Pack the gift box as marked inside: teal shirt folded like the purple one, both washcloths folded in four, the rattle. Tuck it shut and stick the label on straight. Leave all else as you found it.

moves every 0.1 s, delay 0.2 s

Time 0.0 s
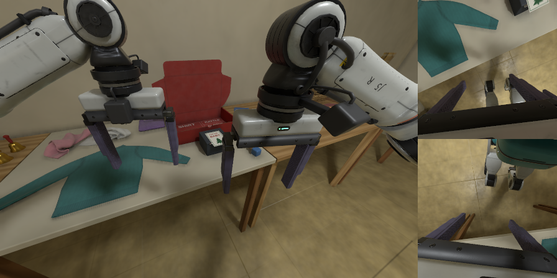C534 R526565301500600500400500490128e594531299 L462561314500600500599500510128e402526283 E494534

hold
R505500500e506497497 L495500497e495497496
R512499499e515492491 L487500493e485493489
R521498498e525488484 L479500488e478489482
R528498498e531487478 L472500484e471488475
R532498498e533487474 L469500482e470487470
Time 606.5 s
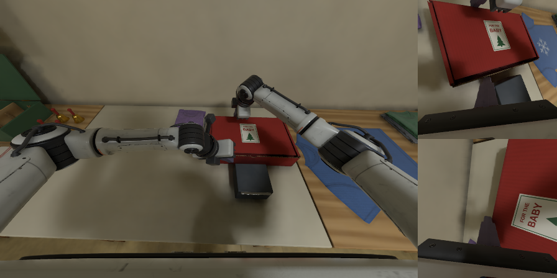C550 R535619390500587550499550413000e579566296 L523620325549583528587456478000e415561295 E500550

R500501496
R500501496
hold
R499501497
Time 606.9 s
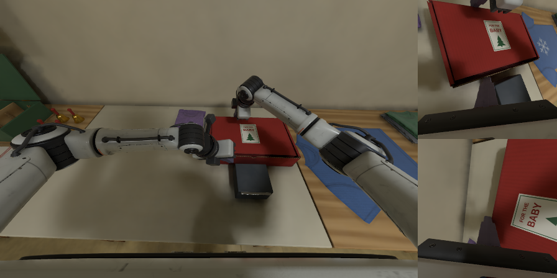C550 R535619389500586550499550414000e580566295 L523620324549583528587456478000e415561295 E500550

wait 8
R499501497
hold
R499501496
R499501496
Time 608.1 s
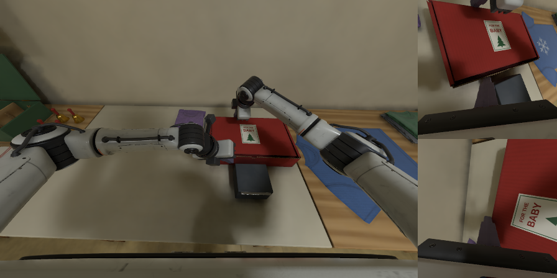C550 R535619389500586550499550414000e580566295 L523620324549583527587456478000e415561295 E500550

R499501496
R499501496
R499500496
R499500496
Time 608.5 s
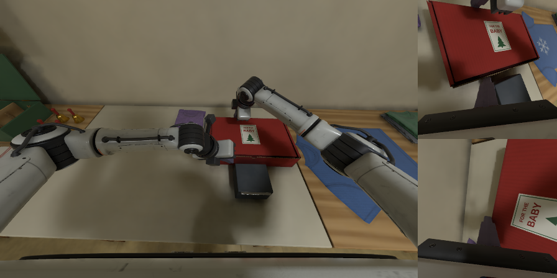C550 R535618388500586550499550414000e581567295 L523620324549583527587456478000e415561295 E500550

R499500496
R499500496
R499500496
R499500496
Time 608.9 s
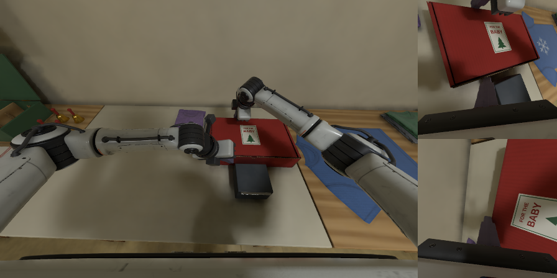C550 R535618387500586550499550414000e581567294 L523620324549583527587456478000e415561295 E500550

hold
R499500497498500500500
R499500496
hold
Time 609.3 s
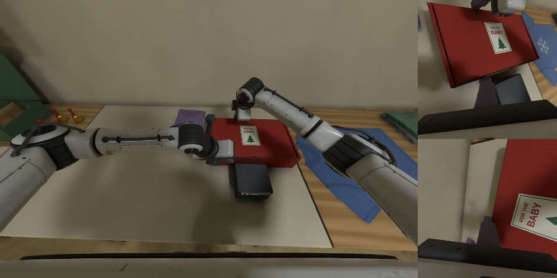C550 R535618387500586550499550414000e581567294 L523620324549583527587456478000e415561295 E500550

hold
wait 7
R499500499
R499500501
R500500504500499500500 L500499503502499500500
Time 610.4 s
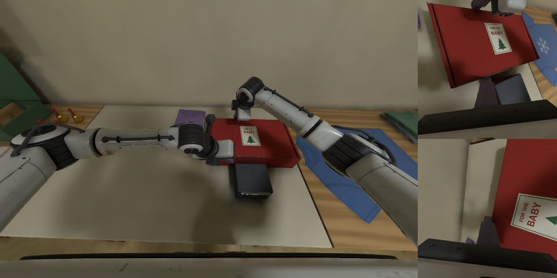C550 R535618386501587549499549413000e581567294 L523620324549583527587456478000e415561295 E500550

R500500506 L500499503
R500500507 L500499501
R500498508 L499499500501499500500
R500496507 L497497499
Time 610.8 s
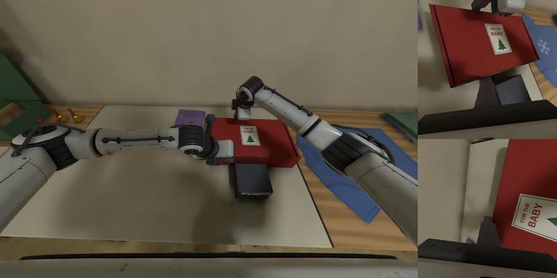C550 R535619388500587549500549413000e580566295 L523620325549582529587456478000e415561295 E500550

R500495506 L496495497
R500495504 L496494497
R500494502 L497494497
R500494501 L498494497
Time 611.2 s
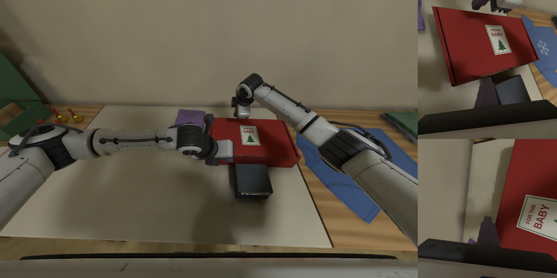C550 R535617391500587549500549413000e578564296 L521618324548582530587457478000e413560295 E500550

R500494501 L498495498
R500494500 L498496499
R501494499 L497495498
R502494499 L497495498
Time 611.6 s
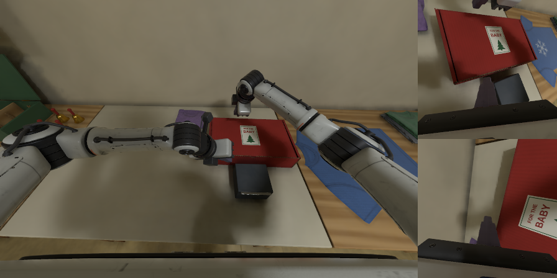C550 R535615391500587549500549413000e578563297 L520616323548582530587457478000e412559295 E500550

R502494499 L497496498
R502494499 L497496498
R503494499 L497496498
R503493499 L498496498
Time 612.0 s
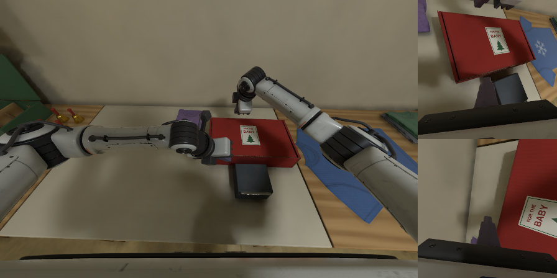C550 R535612391500587549500549413000e579563297 L519614322548582530587457478000e411558295 E500550

R502493499 L498496499
R501495499 L498497500
R501497500 L499498500
hold
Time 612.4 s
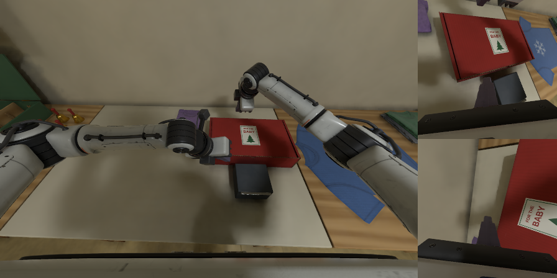C550 R536609390500587549500549413000e580562297 L518612322548582530587457478000e410558294 E500550

L500499500
hold
hold
R507495495501500500514 L494496500500500500514
R516489489501500500523 L488491499500500500523
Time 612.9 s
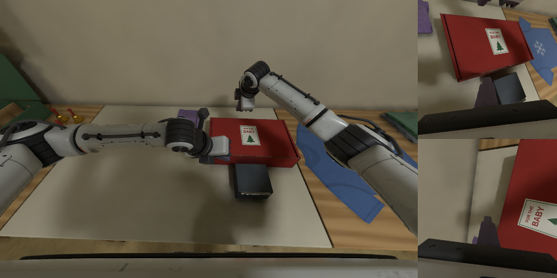C550 R537609390500587549500549413000e580561297 L518612321548582530587457478000e410557294 E500550

R524484484501500500500 L482487498
R527482481502500500539 L477485497500501500539
R529481478502500500500 L475484497e476485490
R529481476502500500528 L475483497499500500522
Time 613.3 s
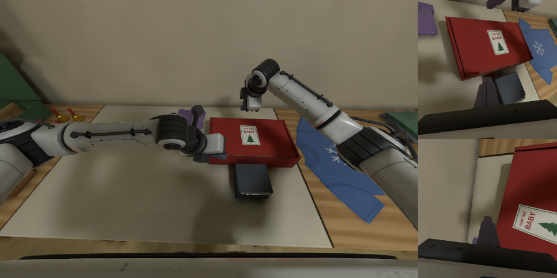C550 R544603385500586551500551414015e592562292 L512607321548582530587457478021e402554292 E500550

R528483474502501500500 L475485496
R527486474501501500514 L474486496499500500513
R526487473501500500500 L473486496
R527488472502500500509 L473486496499499500510
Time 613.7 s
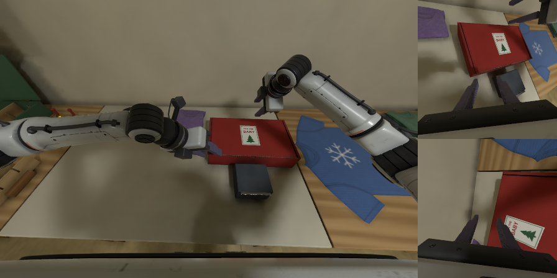C550 R557595374501584555499555416064e606561283 L500601319549582529587456478064e392549286 E500550

R526489471 L472487496499498499500
R525489471501500500510 L472488496499497499510
R523489470501500500500 L471489495498497499500
R523490469502500500510 L470489494498497498510
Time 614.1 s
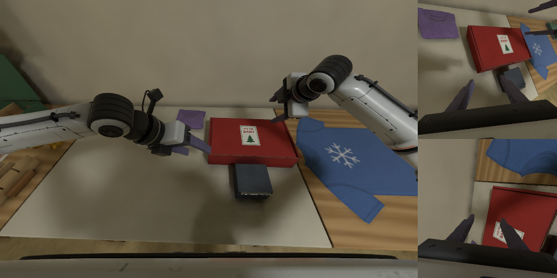C550 R568590362500582557499557418086e619559271 L488594318549582530587455480086e381545276 E500550

R523490468 L470489494498497498500
R522491467501500500510 L469489494498497498509
R522492466501500500500 L469489495498497499500
R521493465502500500510 L469490495498496499510
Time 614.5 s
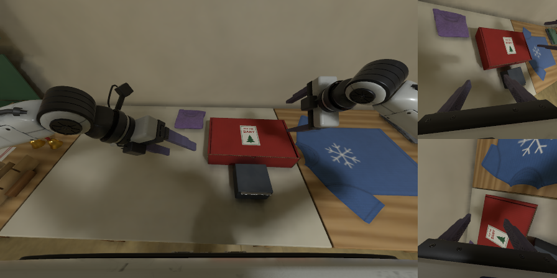C550 R578585348501580560499560420106e630552255 L475589315550581530586452486105e371542262 E500550

R520493464502500500500 L468491495498496498500
R519493464501500500508 L468492494498497498508
R517494466501500500500 L470493494498497499500
R515495470501500500504e497455451 L472494495498497499504
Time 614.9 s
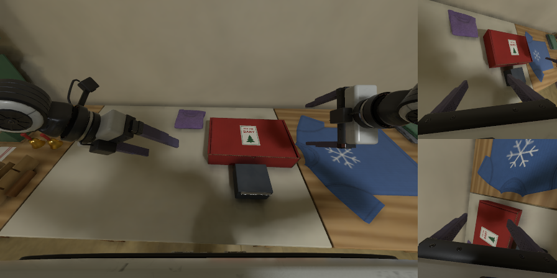C550 R587582332501578563499563422124e638535232 L461585313551581531586449492124e365538246 E500550

R512497476e494467461 L478495496499498499500
R508498483500500500500e494479473 L484496497
R504499491500500500500e496489486 L492498499499499500500
Re499497495 L497500500
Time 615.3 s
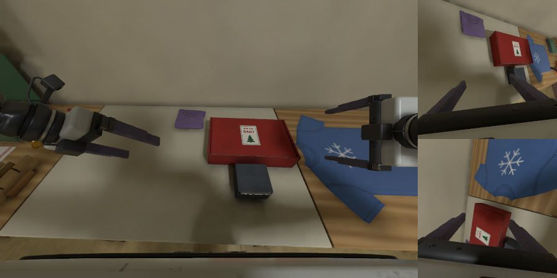C550 R593580320501577564499564423128e636520215 L450582310551580531585447496128e363535235 E500550

hold
hold
hold
hold
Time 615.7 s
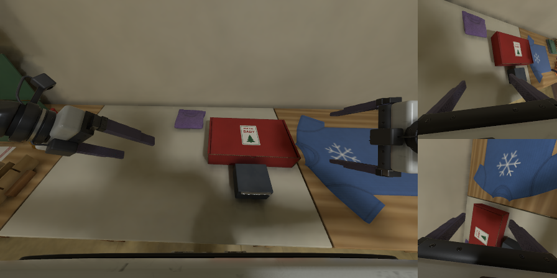C550 R594579319501577564499564423128e635519214 L448582310551580531585447497128e363535235 E500550

hold
hold
hold
hold
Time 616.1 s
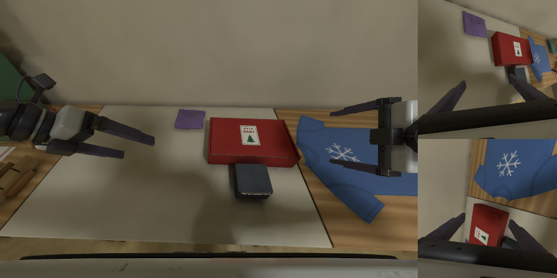C550 R594579319501577564499564423128e635519214 L448582310551580531585447497128e363535235 E500550

hold
hold
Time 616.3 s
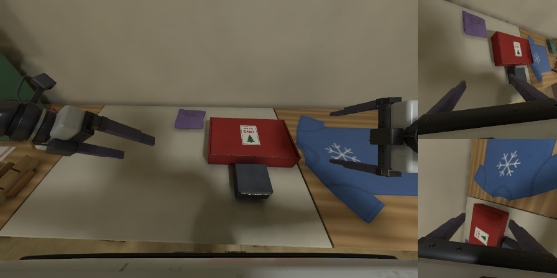C550 R594579319501577564499564423128e635519214 L448582310551580531585447497128e363535235 E500550

hold
hold
hold
hold
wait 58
done
